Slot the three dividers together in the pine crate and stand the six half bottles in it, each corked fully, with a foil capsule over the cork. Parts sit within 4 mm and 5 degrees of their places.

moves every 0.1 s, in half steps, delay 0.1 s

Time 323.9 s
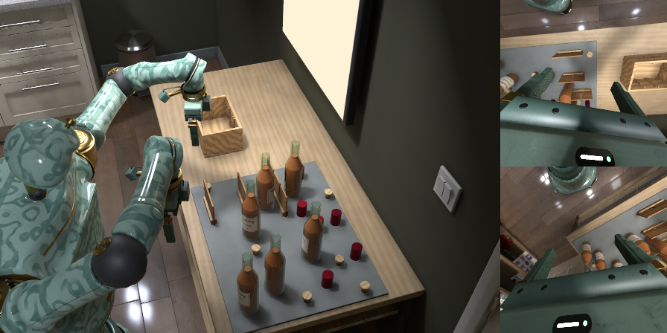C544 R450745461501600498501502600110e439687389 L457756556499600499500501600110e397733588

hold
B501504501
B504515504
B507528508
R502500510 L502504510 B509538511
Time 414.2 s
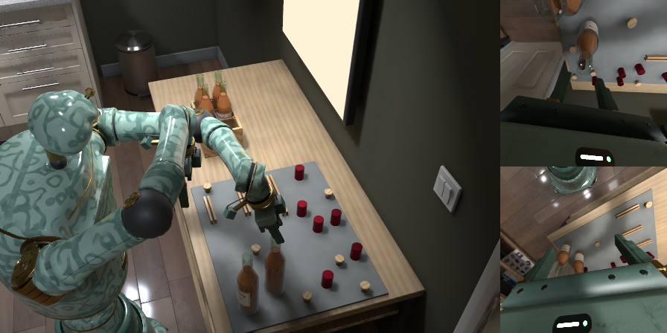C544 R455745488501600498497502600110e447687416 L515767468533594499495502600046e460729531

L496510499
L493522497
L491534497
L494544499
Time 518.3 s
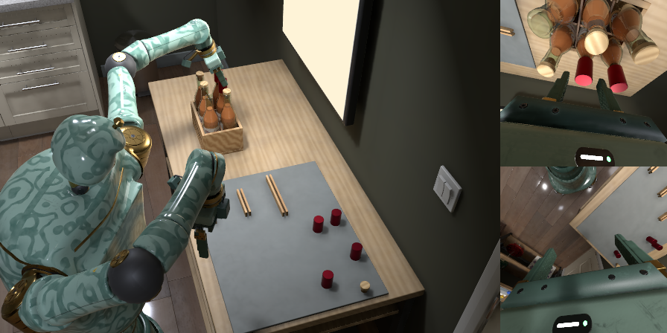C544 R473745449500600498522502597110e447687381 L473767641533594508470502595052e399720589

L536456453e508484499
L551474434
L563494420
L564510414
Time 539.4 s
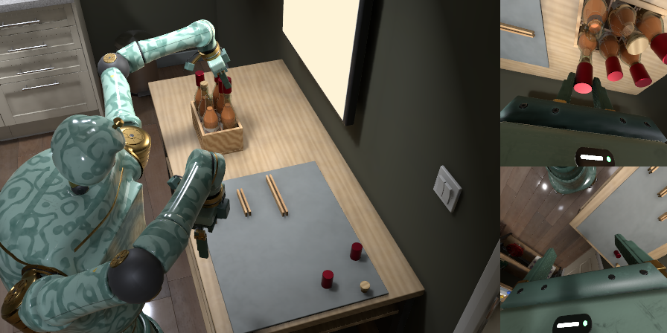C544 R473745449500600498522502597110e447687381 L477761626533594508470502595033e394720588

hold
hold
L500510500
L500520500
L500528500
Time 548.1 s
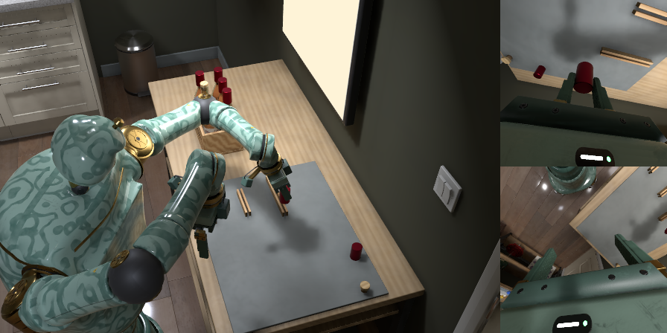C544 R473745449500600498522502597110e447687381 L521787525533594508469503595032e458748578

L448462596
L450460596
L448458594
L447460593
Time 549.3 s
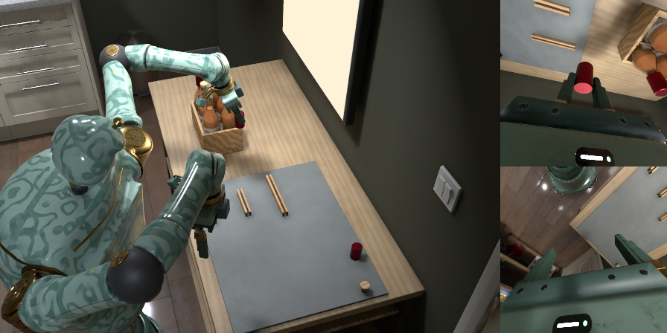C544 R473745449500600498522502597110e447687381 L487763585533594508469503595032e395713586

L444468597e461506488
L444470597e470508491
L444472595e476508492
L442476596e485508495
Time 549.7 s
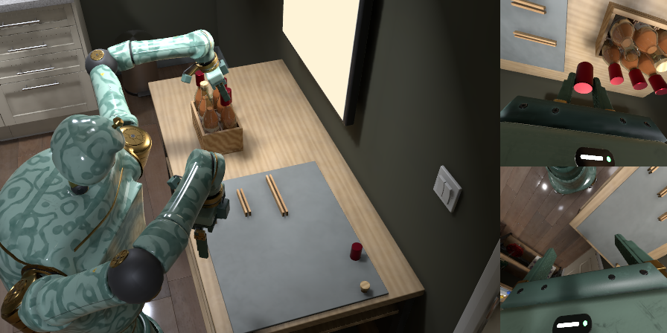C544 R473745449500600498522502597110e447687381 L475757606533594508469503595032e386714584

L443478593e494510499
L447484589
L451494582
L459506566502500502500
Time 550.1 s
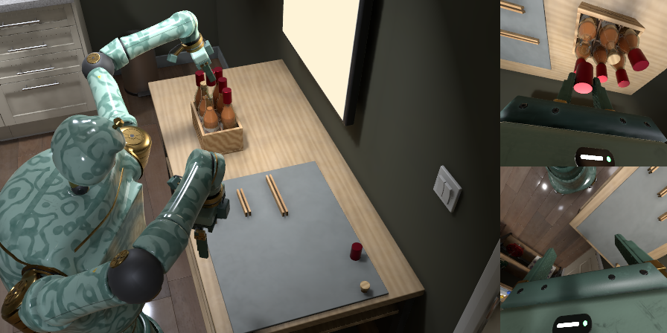C544 R473745449500600498522502597110e447687381 L463752626533594507470503595032e384717583

L471520546
L484526525
L494526511
L500518502
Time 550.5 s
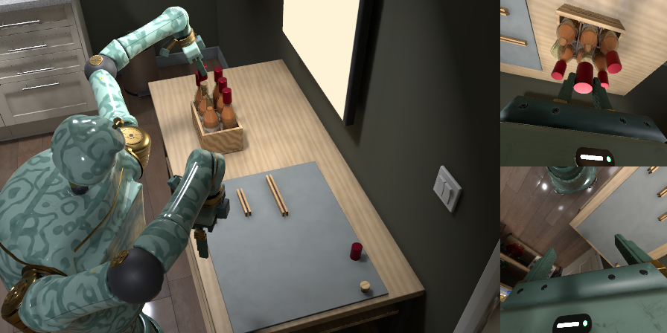C544 R473745449500600498522502597110e447687381 L456756637533594508470503595032e385720585

hold
hold
hold
L502504500
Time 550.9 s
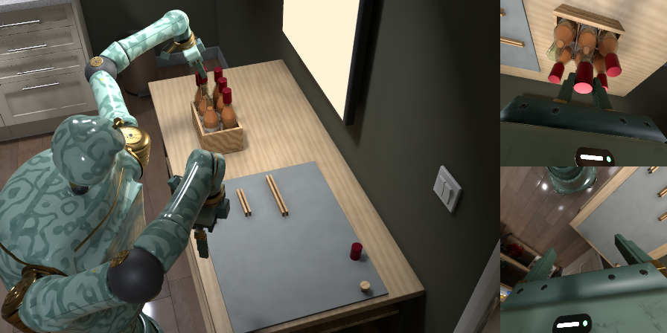C544 R473745449500600498522502597110e447687381 L456758637532594508470502595032e385721585

L504508499
L504510499
L502508500
L500506500
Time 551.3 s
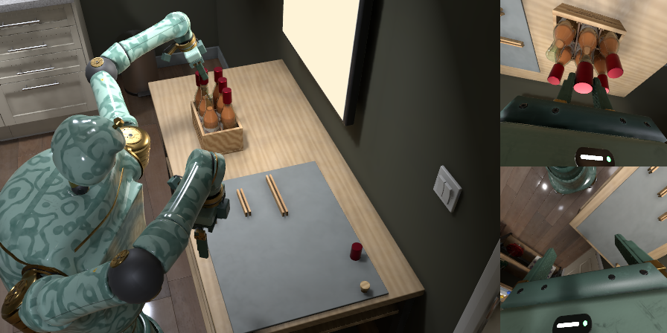C544 R473745449500600498522502597110e447687381 L457760637532594508470502595032e385722585

L498504500
L498506500
L498506500
hold
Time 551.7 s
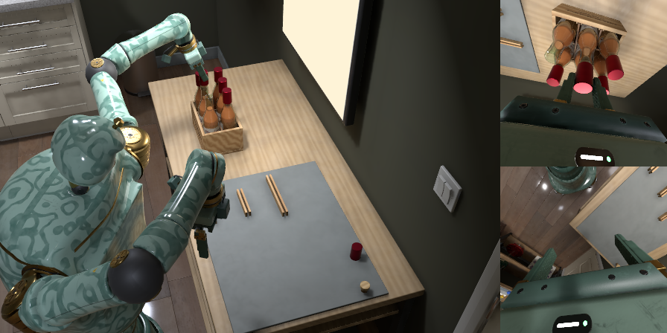C544 R473745449500600498522502597110e447687381 L457761637532594508470502595032e385722585

hold
hold
L500510500
L500522500
L502530500
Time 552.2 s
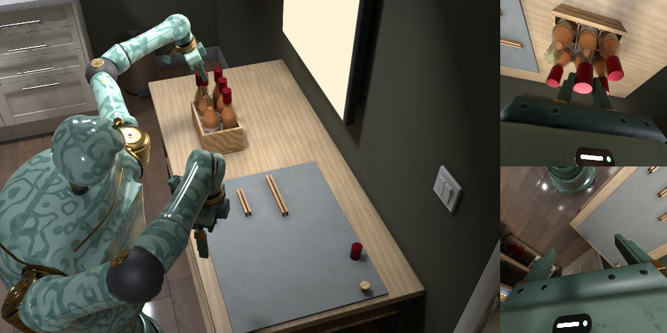C544 R473745449500600498522502597110e447687381 L457762637532594508470502595032e385723585

L500532498
L500532498e496522501
L500528498
L500522500
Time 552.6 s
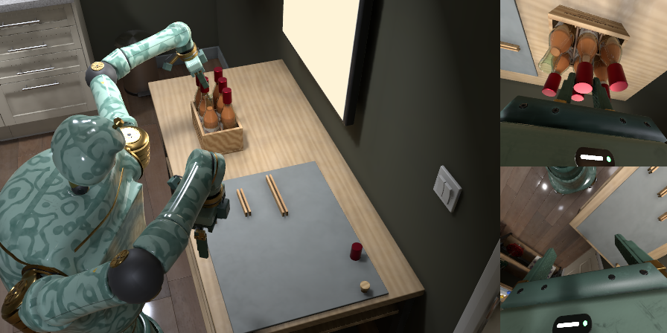C544 R473745449500600498522502597110e447687381 L457769637532594508470502595032e384727585

L498514500500500500520
hold
L500500500
hold
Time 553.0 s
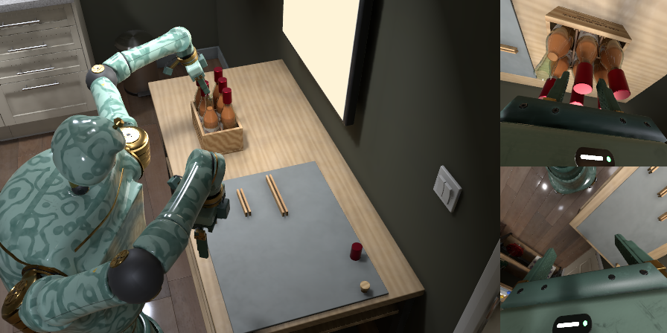C544 R473745449500600498522502597110e447687381 L457773637532594508470502595052e384728585

L500498500
L500490500
L500480500
L500466500
L500456498
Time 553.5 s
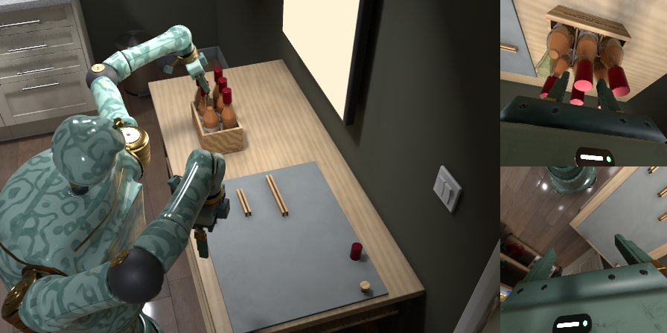C544 R473745449500600498522502597110e447687381 L457771637532594508470502595052e384727585

L500456498
L500460500
L500470500
L498480500
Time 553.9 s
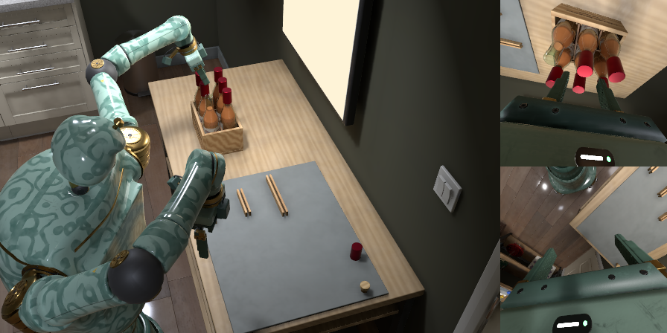C544 R473745449500600498522502597110e447687381 L457762637532594508470502595052e385723585

hold
L498496500
hold
hold
B500500499
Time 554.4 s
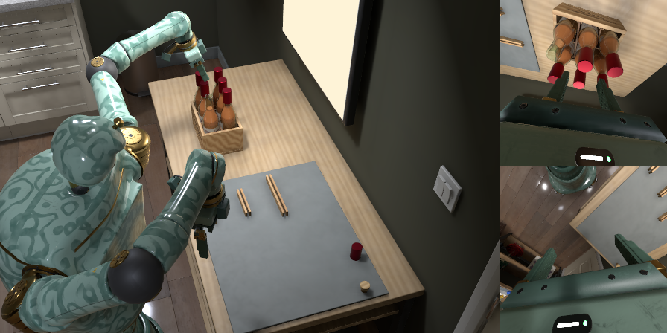C544 R473745449500600498522502597110e447687381 L457759637532594508470502595052e385721585

B502498490
B505495473
B508491456
B510489445
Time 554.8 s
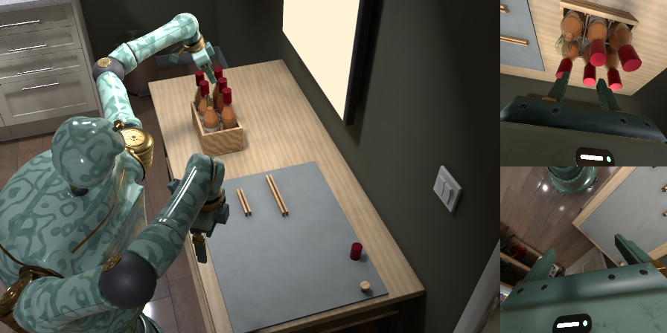C544 R473745443500600498528502596110e445687378 L467760632533594506475503597052e391721584

B510488440
B510488443
B508490452
B506493466
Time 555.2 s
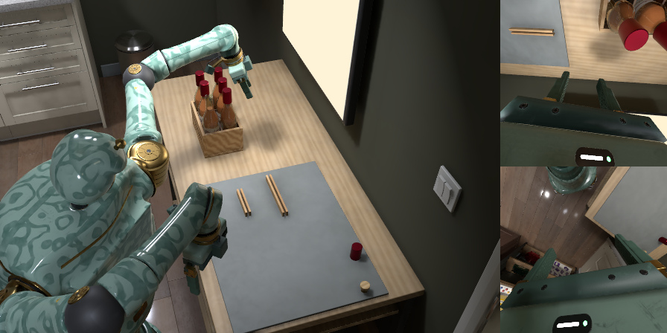C544 R473745422500600498543502590110e433687363 L498759609533594501491502600052e414721575

B503497484
hold
hold
hold
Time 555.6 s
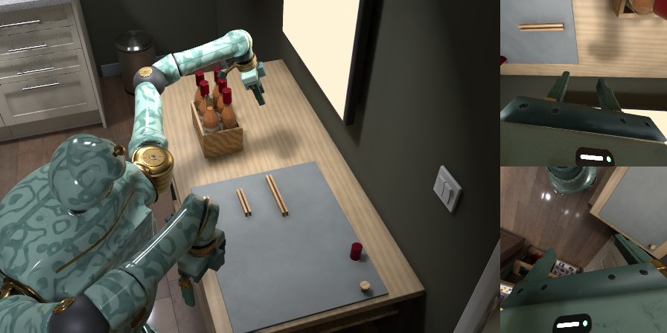C544 R472745417500600498547502588110e428687358 L506759603533594499496502600052e423721571

hold
L504508489
L510518478
L521524458
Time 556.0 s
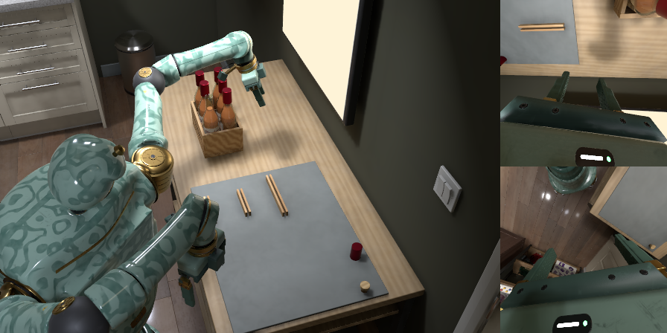C544 R472745417500600498547502588110e428687358 L506761601533594499496502600052e422722571

L530528440
L539530420500500502500
L543530411
L545530411499500504500e533498502
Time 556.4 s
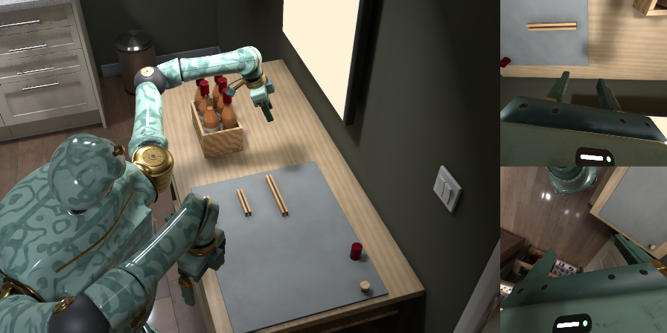C544 R472745417500600498547502588110e428687358 L513767587533595500495502600052e423721571

L548530412e547502504
L548530412499500504500e549500502
L545532409
L545530407500502502500
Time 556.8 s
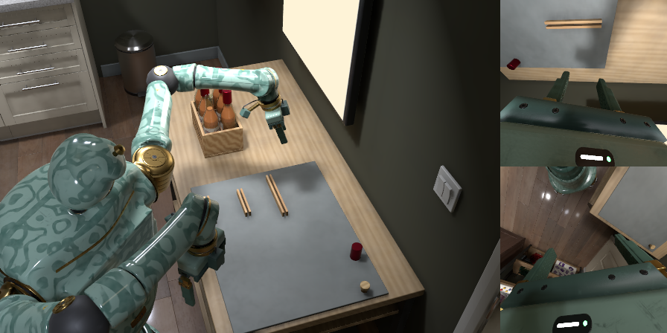C544 R472745417500600498547502588110e428687358 L523774568530596500495502600052e432721572

L547526407500502502494
L549526408499500504500
L547528409e579520488
L547528407498500502504e577532487
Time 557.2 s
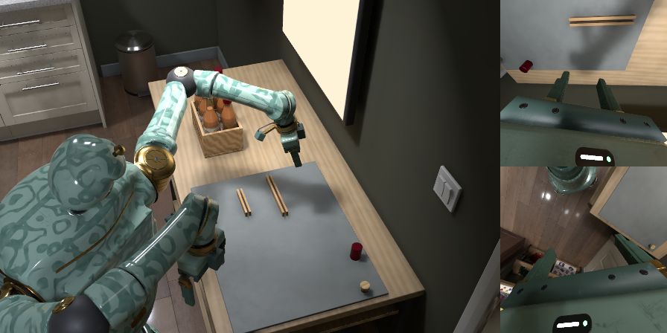C544 R472745417500600498547502588110e428687358 L534780548527596499495502600052e446721570

L545526409500500502500
L547530409501500504500
L547532409
L547530409498500502500
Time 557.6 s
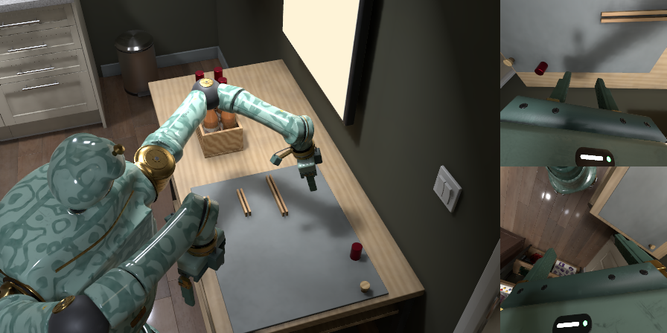C544 R472745417500600498547502588110e429687358 L544787529524597500495502600046e464728566

L547528407498500502500
L547528407500500502500
L545528409500500502500
L543528411501500504500
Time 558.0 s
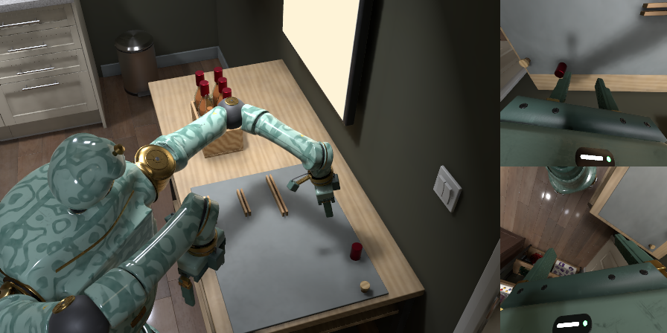C544 R472745417500600498547502588110e429687358 L554793509522598499495502600046e481738556

L544528415
L546530413500500502500
L547530410498500502500
L547532410
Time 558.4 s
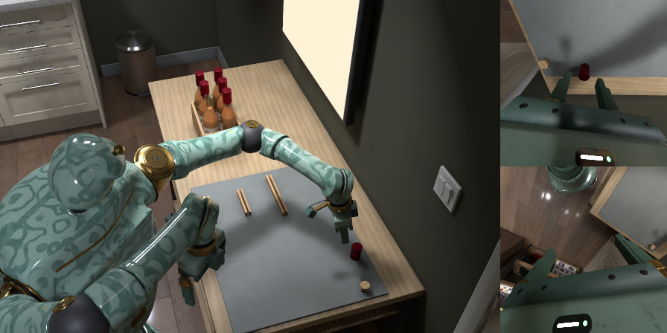C544 R472745417500600498547502588110e429687358 L564800490519598499494502600046e495747540

L546534413500500502500
L542536417
L537540424
L527542445
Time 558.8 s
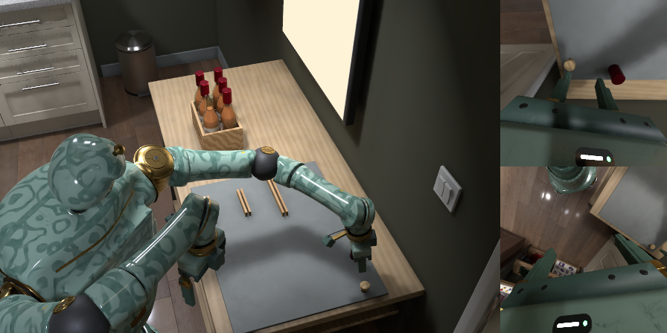C544 R472745417500600498547502588110e428687358 L574808471516599499494502600046e505753518

L518540464
L509532484
L506524497
L503512504
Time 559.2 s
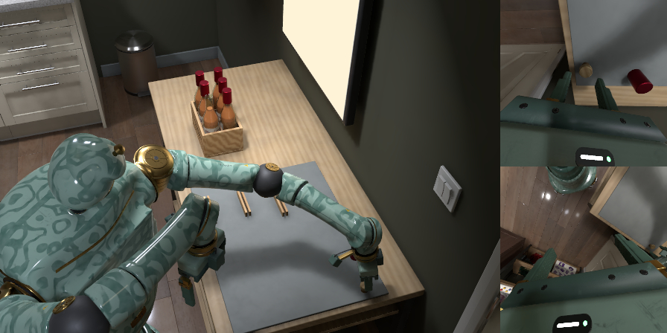C544 R472745417500600498547502588110e429687358 L577816464517599499494502600046e507756506

L500502502
hold
hold
L498508502
L497518505498502500500
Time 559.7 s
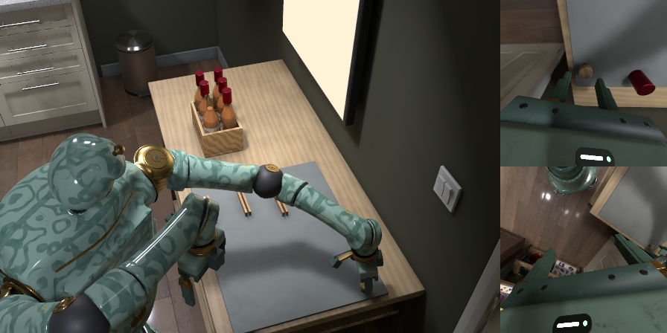C544 R472745417500600498547502588110e429687358 L577817464517599499494502600046e507757505

L497522505
L496522503
L498518500
L500512500
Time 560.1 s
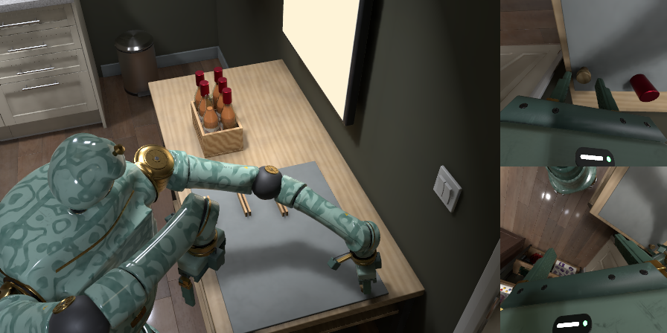C544 R472745417500600498547502588110e429687358 L577822465517599498495503600046e506759506

L500504500
hold
L498498500500500500460
L498498500500500500460
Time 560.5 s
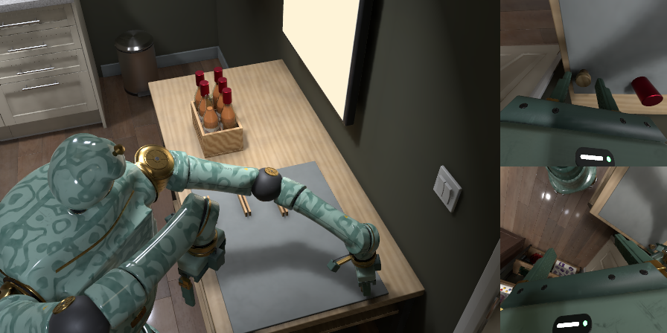C544 R472745417500600498547502588110e429687358 L577823465517599498495502600046e506760505

L500500500500500500460
L500500500
L498496500
L500484500e505486505
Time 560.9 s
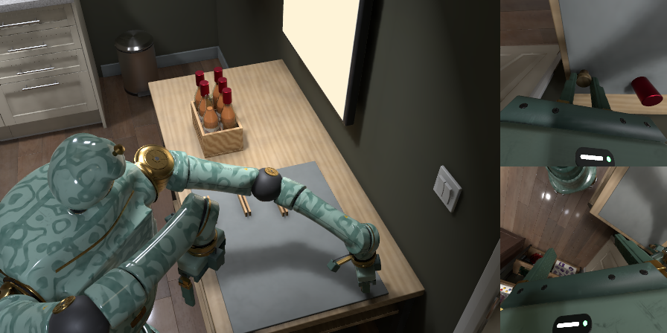C544 R472745417500600498547502588110e429687358 L577823465517599498495502600026e506760505

L500466500
L498440502
L495420507
L486406511500498502500
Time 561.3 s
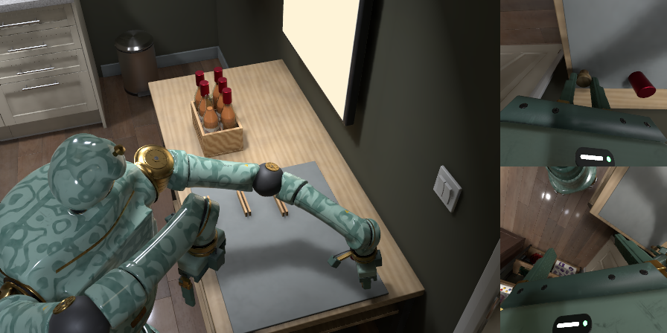C544 R472745417500600498547502588110e429687358 L577816465517598498495502600026e507756508

L478398516
L470398526500496502500
L462402535
L453412547500496502500
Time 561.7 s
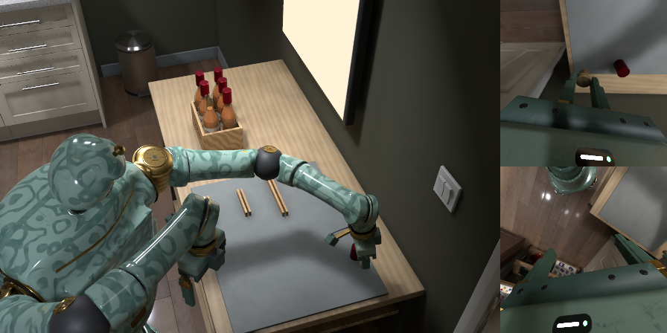C544 R472745417500600498547502588110e429687358 L573796468517598499493503600026e507748516

L449420558500496502500
L445430567500496502500
L439440572500496502500
L437448578500494502500
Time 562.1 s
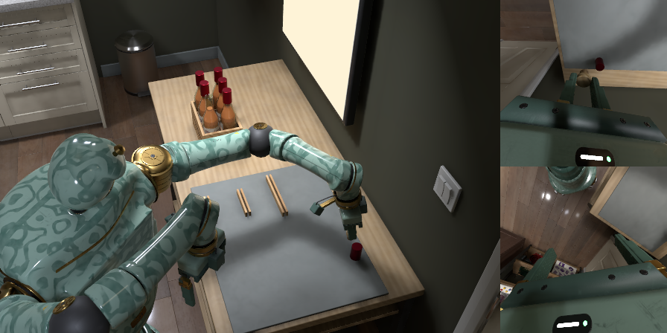C544 R472745417500600498547502588110e429687358 L562778480518598499491503600026e501740532

L438452584
L438460586501496504500
L438466588501496504500
L439472590500494502500
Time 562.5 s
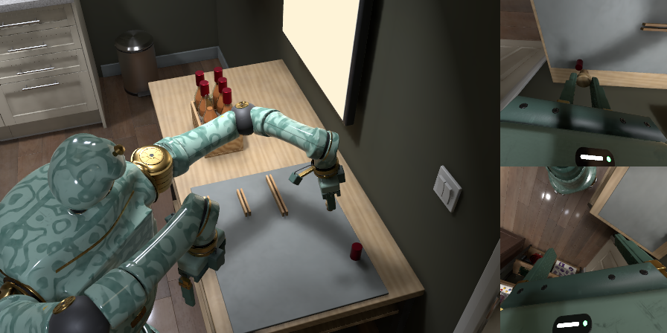C544 R472745417500600498547502588110e429687358 L549768497518598499488503599026e489735548

L439474594
L440476596500496502500
L440478596502494502500
L439482594e416494541
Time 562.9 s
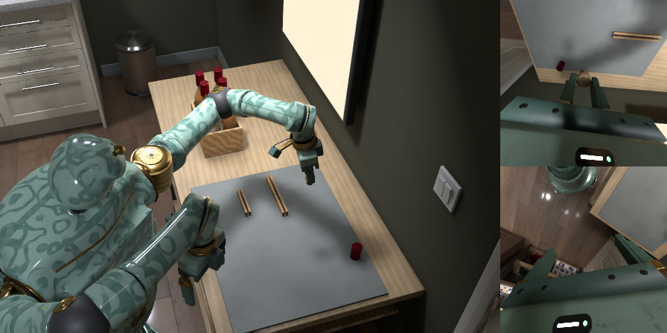C544 R472745417500600498547502588110e429687358 L536763517517598500485503599026e472732562

L441482592500496502500
L441484594500496502500
L442486596500496500500
L442488596500494500500e418506516
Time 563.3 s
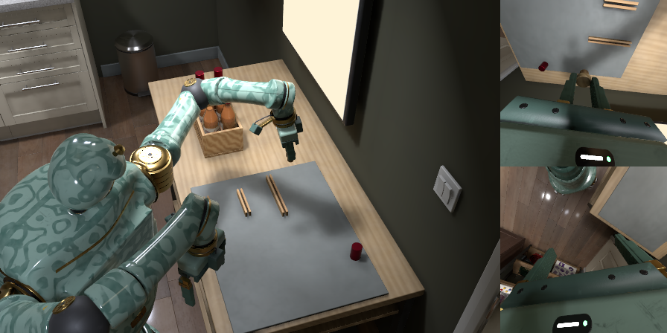C544 R472745417500600498547502588110e428687358 L524759537517599501481502598026e453730570

L441488594e423512512
L442490596500496502500e428510507
L442490596500496502500e436512503
L439488594502494500500e435510499
